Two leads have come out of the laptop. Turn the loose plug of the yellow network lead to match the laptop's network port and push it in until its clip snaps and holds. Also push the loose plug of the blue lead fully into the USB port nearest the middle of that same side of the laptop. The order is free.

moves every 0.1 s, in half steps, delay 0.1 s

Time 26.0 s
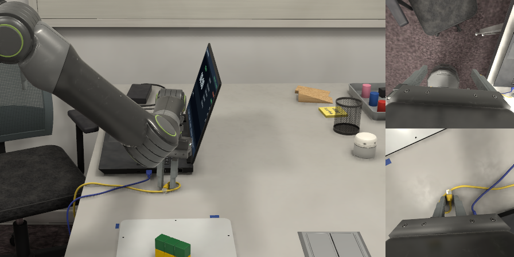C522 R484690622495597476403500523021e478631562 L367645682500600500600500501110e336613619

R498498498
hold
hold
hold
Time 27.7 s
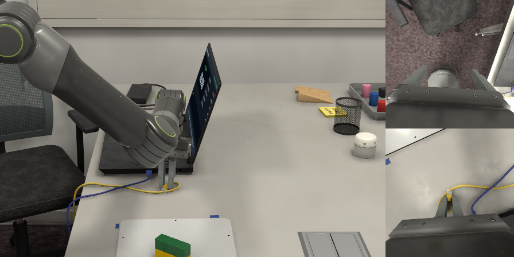C522 R484690622495597476403501523012e478631561 L368645682500600500600500501110e336613619

R496482490
R498482490
R496484490
R496486488
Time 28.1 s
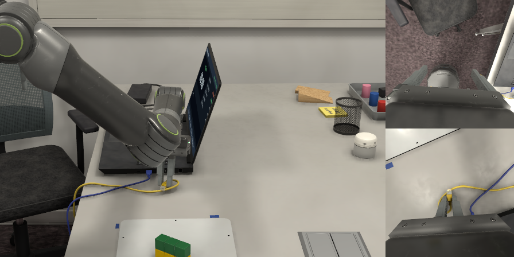C522 R483688620494597476403500523012e480629560 L367645682500600500600500501110e336613619

R496486488
R496486488
R498486488
R498486486500502500500
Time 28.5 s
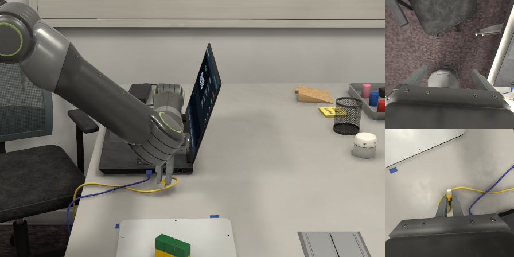C522 R482685618494597476403500523012e482628557 L367645682500600500600500501110e336613619

R494488488500512500500
R494488488500522500500
R496488488500528500500
R496490488500532500500
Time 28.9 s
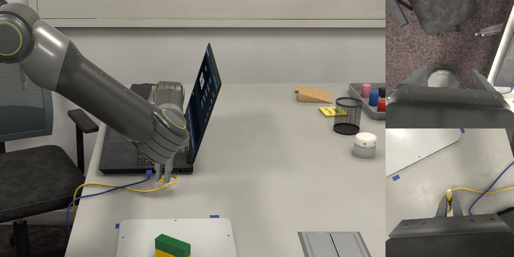C522 R482683615492597476405500532012e484625555 L368645682500600500600500501110e336613619

R496490490500534500500
R496492490500534500500
R498492490500532500500
R496492490502534500500
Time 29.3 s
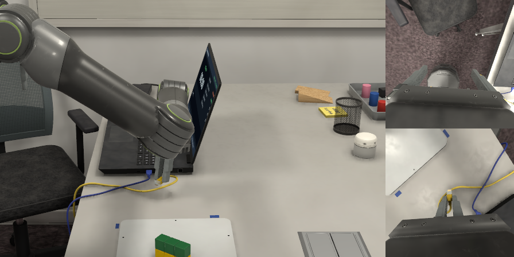C522 R481681613486597479416500555012e487621551 L368645682500600500600500501110e336613619

R498494490500534500500
R498494492500534500500
R498496494500536500500
R500496496500536500500
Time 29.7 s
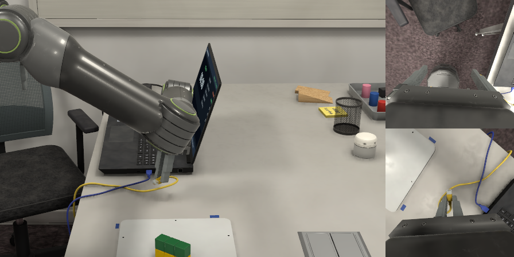C522 R481680612481597484436500577012e490616547 L368645682500600500600500501110e336613619

R500496494500536500500
R502496496500536500500
R502498496500536500500
R502498498500536500500
